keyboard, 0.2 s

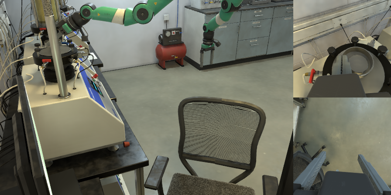R 378 665 1739, 0 100 0, 82 0 57, 80. L -456 347 1242, -82 57 7, 9 0 100, 1. Base. Camera 1653, -2 46 89, 100 3 0

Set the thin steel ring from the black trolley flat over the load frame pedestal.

L> d1 f2 x1
